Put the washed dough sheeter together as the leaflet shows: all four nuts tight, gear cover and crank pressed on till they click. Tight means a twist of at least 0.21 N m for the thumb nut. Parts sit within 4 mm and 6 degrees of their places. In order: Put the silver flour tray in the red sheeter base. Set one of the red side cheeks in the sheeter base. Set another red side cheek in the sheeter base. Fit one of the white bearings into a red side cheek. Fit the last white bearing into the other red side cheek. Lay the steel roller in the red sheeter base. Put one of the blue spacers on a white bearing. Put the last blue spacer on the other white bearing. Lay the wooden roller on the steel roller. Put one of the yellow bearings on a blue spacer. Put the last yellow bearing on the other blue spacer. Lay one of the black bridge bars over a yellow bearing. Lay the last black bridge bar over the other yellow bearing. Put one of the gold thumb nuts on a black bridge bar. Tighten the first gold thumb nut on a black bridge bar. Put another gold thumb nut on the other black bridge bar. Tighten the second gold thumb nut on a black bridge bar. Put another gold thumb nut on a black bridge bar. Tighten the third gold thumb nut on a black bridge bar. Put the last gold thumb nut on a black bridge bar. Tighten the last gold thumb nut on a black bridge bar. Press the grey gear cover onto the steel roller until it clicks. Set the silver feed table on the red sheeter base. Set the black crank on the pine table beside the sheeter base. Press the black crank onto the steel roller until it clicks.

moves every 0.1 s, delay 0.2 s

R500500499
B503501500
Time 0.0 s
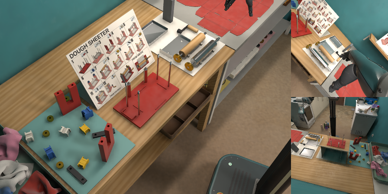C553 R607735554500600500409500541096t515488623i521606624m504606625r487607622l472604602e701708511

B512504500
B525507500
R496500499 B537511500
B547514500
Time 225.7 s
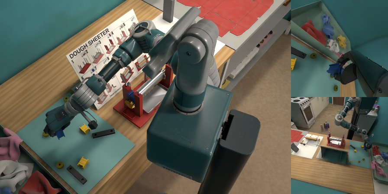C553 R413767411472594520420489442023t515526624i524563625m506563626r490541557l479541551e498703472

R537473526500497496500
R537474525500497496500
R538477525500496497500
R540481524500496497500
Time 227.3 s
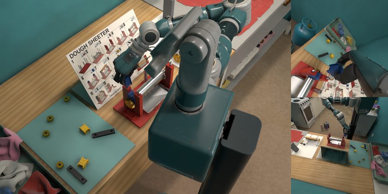C553 R477742455483597516431500428022t515526624i524563625m506563626r490542556l478542551e578677477

R537501536501498498500
R535500536501498498500
R535500536500498498500e517505485
R537500536500498498500e515506486
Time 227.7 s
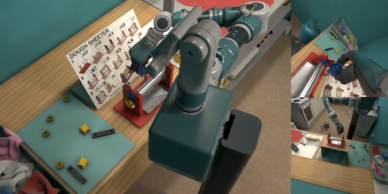C553 R493743472484597516433501426022t515526624i524563625m506563626r490542556l478542551e591679469

R538501537501498498500e511505489
R537501538501497497500e506502494
R531508533501497497500
R522517525502498497500
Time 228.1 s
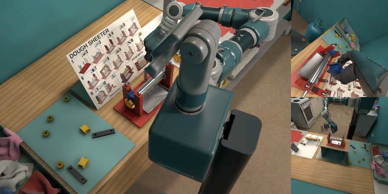C553 R508743487485598516435503424022t515526624i524563625m506563626r490542556l478542551e597680463

R514523514
R508522507501499499500
R504515503
R501507500
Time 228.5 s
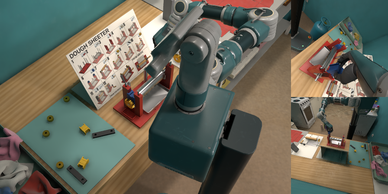C553 R517750497488598517437506422022t515526624i524563625m506563626r490542556l478542551e597681463

R500501499
hold
hold
hold
R499501499501500500500
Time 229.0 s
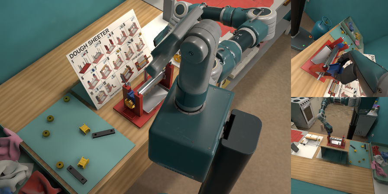C553 R517753498488598517438506422022t515526624i524563625m506563626r490542556l478542551e597681464

R498502499502499500500
R498503499503499500500
R498502499503499500500
R499502498
R499502498
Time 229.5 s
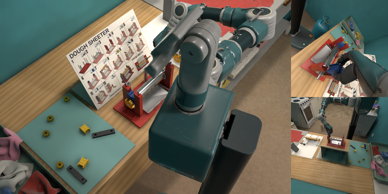C553 R517754498487597520439508421022t515526624i524563625m506563626r490542556l478542551e597680464

R499502499
R499503500
hold
R500500501t500519495i498492498m500491497r500501500
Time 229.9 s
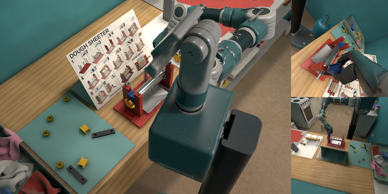C553 R516755498487597520439509421022t515526624i524563625m506563626r490542556l478542551e596680464

R500499502
R500499502
R502499501499500504500
R503499501498500508500
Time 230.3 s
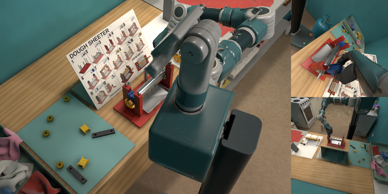C553 R517755499487597520439508421022t515526624i523563625m507564626r490543556l478542551e596680464

R505500501498501510500
R504500500498501510500
R503501500498501509500
R503502500498500508500
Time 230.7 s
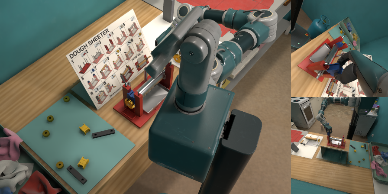C553 R517755499479596518438501421022t515526624i523563625m507564626r490543556l478542551e598682463

R503502500498500508500
R502503500499500507500
R501504499499500504500
R500505498
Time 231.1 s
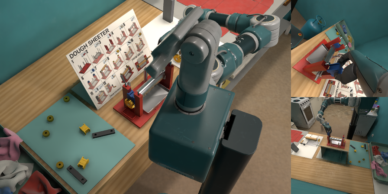C553 R519756499467593515438490422022t515526624i523563625m507564626r490543556l478542551e600685460

R500506497
R500499499500500500500
R501498498
hold
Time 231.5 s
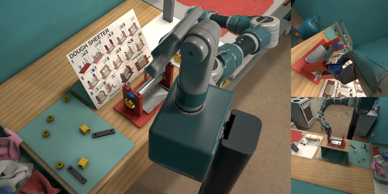C553 R518757500464592514439488422022t514526624i523563625m507564626r490543556l478542551e600686459

hold
hold
Rt502518495m499489496
R500499498500500499500
R500499498500501500500
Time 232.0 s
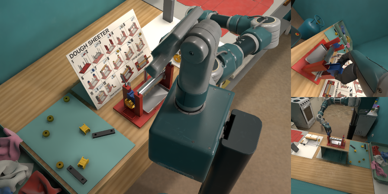C553 R519756500464592514438488422022t514526624i523564626m507564626r490543556l478542551e601686459

R500499498501502501500
R500499499501503502500
R501499499501503502500
R501500498501502502500
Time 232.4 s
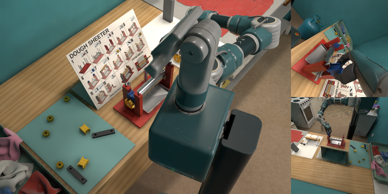C553 R519756499464592515437488423022t515526624i523564626m506563626r490543556l478542551e601686458

R500501498501501502500
R500502498
R500503498501500501500
R500503498502500501500
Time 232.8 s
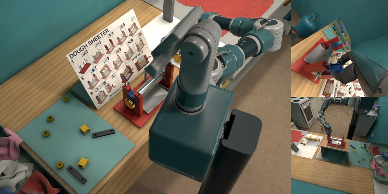C553 R519756499462591517436487425022t515526624i523563626m506563626r490543556l478542551e603687456

R500502498502500502500
R501502498
R501502498501500501500
R500503498
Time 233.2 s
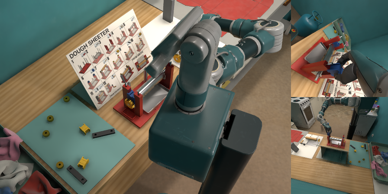C553 R519758499460590519436488424022t515526624i523563626m506563626r490543556l478542551e603688456

R500503498
R500503498
R500503497501500501500
hold
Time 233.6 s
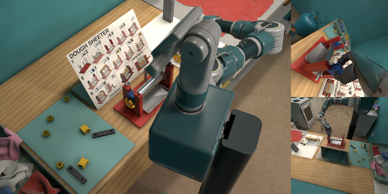C553 R520759499459589520436488424022t515526624i523563626m506563626r490543556l478542551e604688455

hold
hold
R500501498
R500503498
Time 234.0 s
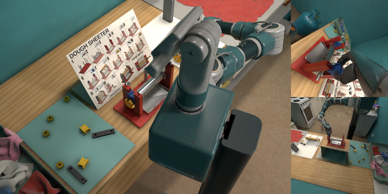C553 R520760499458589521436488424022t514526624i523563626m506564626r490543556l478542551e604689455

R499505498
R499506499t504518495i500491497
R499506499499501499500
R500506499
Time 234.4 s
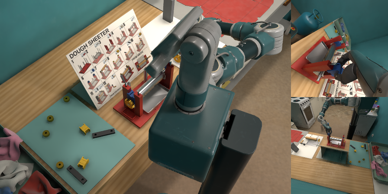C553 R520761498459589521436488424022t514526624i523563626m506564626r490543556l478542551e604689455

R500506499
R500506499
R499506499
R500506499
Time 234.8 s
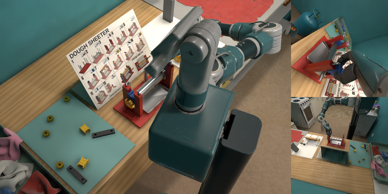C553 R520764499460589520436488425022t515526624i524563625m507563626r490543556l478542551e603690456

R500506499
R500506499
R500506499
R500505499499500499500
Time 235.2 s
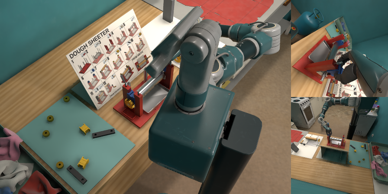C553 R520767499459589520436488425022t515526624i524563625m507563626r490543556l478542551e602690456

R500505499
R500505499
R500505499
R500505499
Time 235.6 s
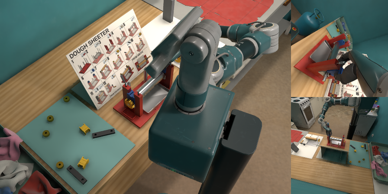C553 R520769499460590519436488425022t515526624i524563625m507563626r490543556l478542551e601691457

R500506499
R500505499
hold
hold
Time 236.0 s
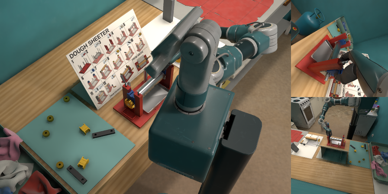C553 R519772499460590519436488425022t515526624i524563625m507563626r490543556l478542551e600692458

Rt504519495i498492498
hold
hold
Rt502510498i499495499m499494498
Rt500501500i500499500m500499500
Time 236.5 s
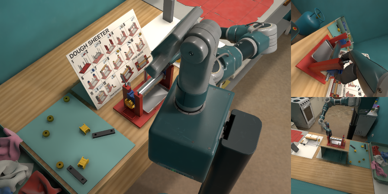C553 R520772499460590519436488425022t515526624i524563626m507564626r490543556l478542551e600692458

Rt500499500i500501500m500501500
Rt500499500i500501500m500501500
Rt500498499i500502499m500502499
Rt500498499i500502499m500502499
Rt500493500i500509500m500510499r500499502l500499501
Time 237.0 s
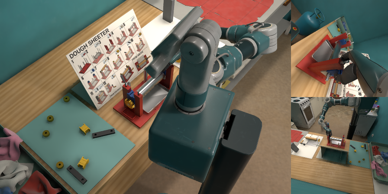C553 R520772499460590519435488425026t514524625i524565626m506566627r490543556l478542551e600692458

Ri500510500r500500504l500498505
Rt501497501i500507500r500499503l500499504
Rr500498506l501498504
Rl501499504
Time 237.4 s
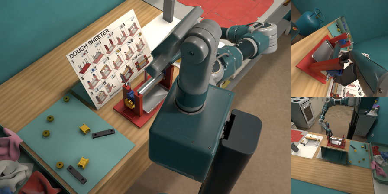C553 R520772499460590519435488425042t514518624i524574626m507575626r490542559l478540554e600692458

Rr500500503l501500504
Rr500500502
Rm500499500r500500502
Rl500500501
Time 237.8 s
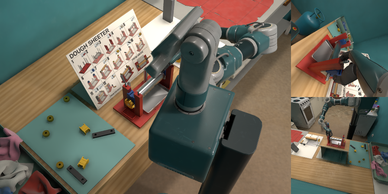C553 R520772499460590519435487425042t515518625i524575625m507576626r490541564l479539558e600692458

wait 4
R499500499
hold
R499499499
R499499499
hold
hold
R499492499
R499484499
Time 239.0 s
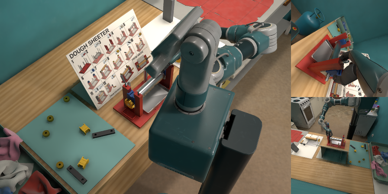C553 R519772499460590519435488425042t515518625i524575625m506575626r490541566l479539560e600692458

R500475498
R501471498
R501468498
R500468500
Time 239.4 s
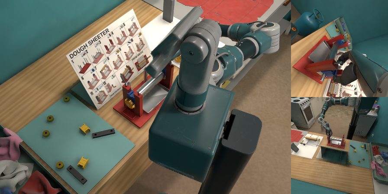C553 R519765499460590519435488425042t515518625i524575625m506575626r490541566l479539560e602690457

R500473500
R500480500
R500489500
hold
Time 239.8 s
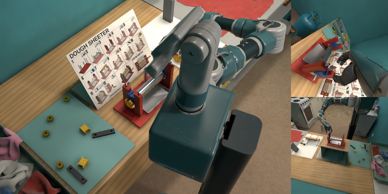C553 R520753499460590519435488425042t515518625i524575625m506575626r490541566l479539560e604687454

hold
hold
R503498502499502499500t500499500i500501500m500501500
R507495506498506499500t500498500i500502500m500502500
R513493513497510498500m500503500
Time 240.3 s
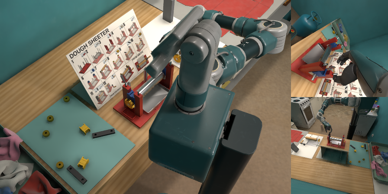C553 R520752499460590519435488425042t515518625i524575625m506575626r490541566l479539560e605687454

R517493518497512497500
R519494523496514497500t500497500i500503500m500503500
R519494525495517497500t500498500i500502500m500501500
R518496523495518498500t500497500i500503500m500502500
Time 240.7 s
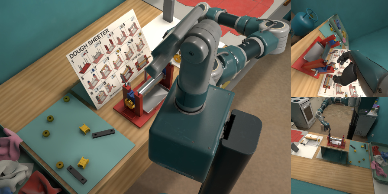C553 R525750504465591520427487433046t515517625i524577625m507578626r490541566l479539560e606685453

R516498520495518499500
R514501517496518500500t500498500m500502500
R514502517496518500500t500498500i500502500m500502500
R514504516496517500500
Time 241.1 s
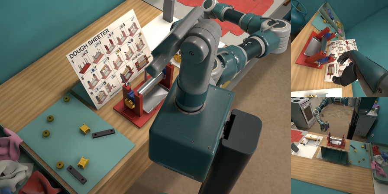C553 R532748514472594521413485453051t515514625i524580625m507580626r490541566l479539560e606684452

R513504517495517500500t500498500i500502500m500502500
R513504517495518501500
R514503517496518500500t500498500i500502500m500502500
R515502516496518500500
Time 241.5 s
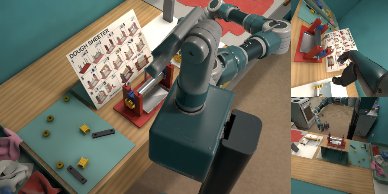C553 R538750521477595521404482477055t515512625i524582625m507582626r490541566l479539560e607684451

R514502516496518500500t500498500i500502500m500502500
R514502517496518500500
R514503519496518500500t500498500
R513503519496518500500i500501500m500501500
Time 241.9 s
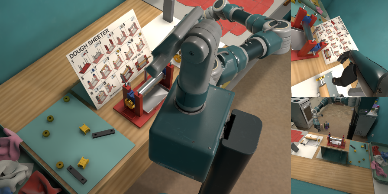C553 R544751528482596519402481503059t515510625i524584625m507584626r490541566l479539560e608683450

R513505519495517500500t500498500i500502500m500502500
R513507518495517500500
R514510520496518501500
R514515527496517501500
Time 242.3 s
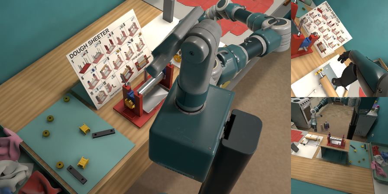C553 R550753536486598517406482528062t515508625i524585625m507586626r490541566l479539560e607682452

R514522533496516502500e480521521
R512526534496514502500e476530522
R510527529497513502500e476533518
R507522521498510501500e479528515
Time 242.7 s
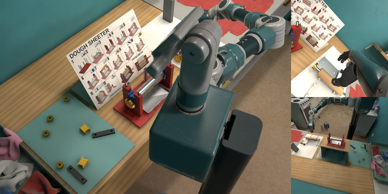C553 R555758545488598513414483548064t515507625i524586625m507587626r490541566l479539560e602685457

R505516514499508501500e482523511
R502508507e488515507
hold
hold
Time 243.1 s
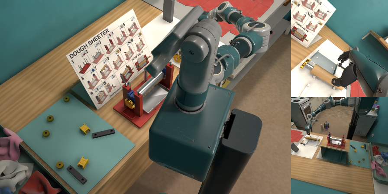C553 R559769557487599511424483563064t515507625i524586625m507587626r490541566l479539560e595696463

hold
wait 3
R499498497
hold
hold
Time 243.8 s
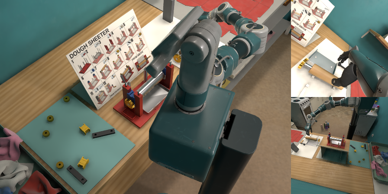C553 R559769558487599511425483564064t515507625i524586625m507587626r490541566l479539560e594697463

hold
R499500498
R499504498e496507503
R499512498e496515503
R500520498e496523503
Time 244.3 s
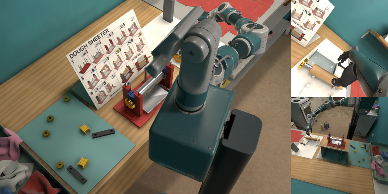C553 R559769558487599511425483564064t515507625i524586625m507587626r490541566l479539560e594697463

R500525498e495528503
R499525498e495527503
R499522498e496525503
R499516498e498521502
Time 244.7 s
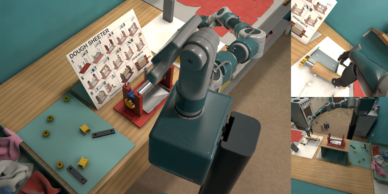C553 R560777558487599511425483564064t515507625i524586625m507587626r490541566l479539560e593704463

R499508498e499514502
Re498507502
hold
hold
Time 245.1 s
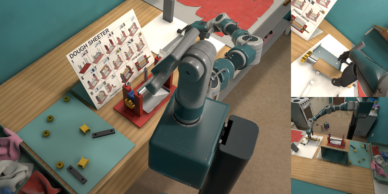C553 R559784558487599511425483564064t515507625i524586625m507587626r490541566l479539560e594712463

hold
hold
R500500498
R499502498
R499504499
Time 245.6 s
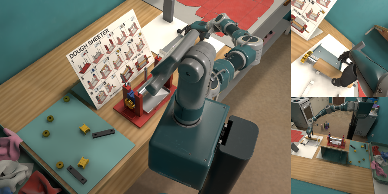C553 R559784558487599511425483564064t515507625i524586625m507587626r490541566l479539560e594712463

R499505499e492512503
R498505499e492513502
R498505498e493512502
R498504499e493510503
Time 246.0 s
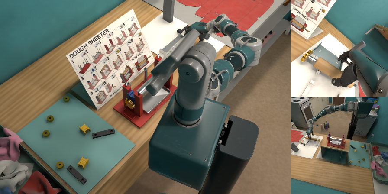C553 R559786558487599511425483564064t515507625i524586625m507587626r490541566l479539560e593713463

R499504499
R498505499
R499506498500500500500
R498505499
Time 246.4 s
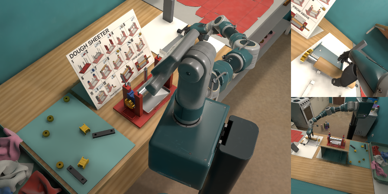C553 R559788558487599511425483564064t515507625i524586625m507587626r490541566l479539560e591717463

R499505499e491511503
R498505499e491512502
R498506498e491512502
R498505498
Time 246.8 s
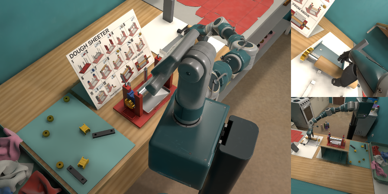C553 R558791559487599511425483564064t515507625i524586625m507587626r490541566l479539560e590719464

R499505498
R499505499
R499504499
R498504499e490510503
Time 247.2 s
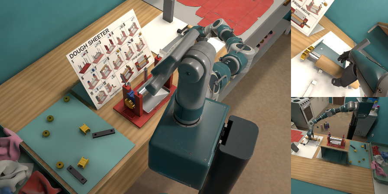C553 R558794559487599511425483564064t515507625i524586625m507587626r490541566l479539560e588722464

R499504498e490511502
R499504498e490510503
R499504498500500500500e490508503
R499503498
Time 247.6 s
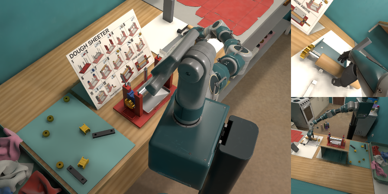C553 R558796559487599511425483564064t515507625i524586625m507587626r490541566l479539560e585725464

hold
R499499498
hold
hold
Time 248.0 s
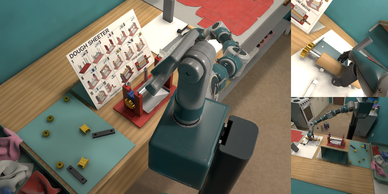C553 R558798560487599511425483564064t515507625i524586625m507587626r490541566l479539560e584727464

Rt500499500i500499500m500499500
Rt500503500i500495500m500495500
hold
Ri500495500m500495500
Rt500502500i500495500m500494500
Rt500503500i500495500
Ri500495500m500494500
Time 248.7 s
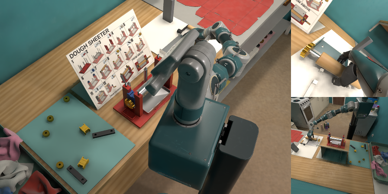C553 R558798560487599511425483564058t515510625i524582625m507582626r490541566l479539560e584727464

Rt500503500i500495500m500494500
Rt500504500i500495500m500494500
Rt500504500i500495500m500494500
Rt500505500i500495500m500494500
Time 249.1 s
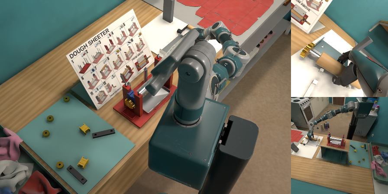C553 R558798560487599511425483564047t515513625i524575625m507574626r490541566l479539560e584727464

Rt500506500i500495500m500494500
Rt500501499i500494500m500500499
Rt501511498i499496499m499494498l500500499
Rt502524495i498490497m499488495r500500497l500500497
